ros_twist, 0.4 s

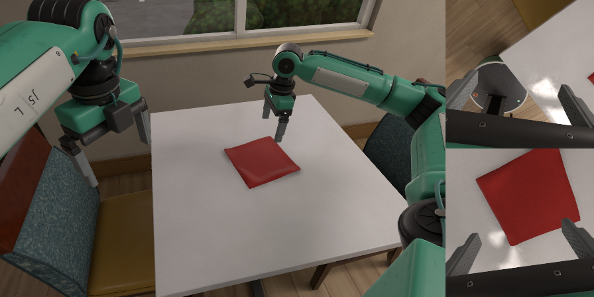R 469 -553 930, 5 6 -100, 68 -73 -1, 110. L 569 -105 1111, 0 0 -100, 0 -100 0, 110. Camera 242 79 1428, 40 -62 -67, -84 -54 0

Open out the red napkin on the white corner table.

right_twist: {linear: {x: 0.074, y: -0.034, z: 0.003}, angular: {x: -0.10, y: 0.07, z: 0.47}}
right_gripper: {position: 0.110}
left_twist: {linear: {x: 0.000, y: 0.000, z: 0.000}, angular: {x: 0.00, y: 0.00, z: 0.00}}
left_gripper: {position: 0.110}
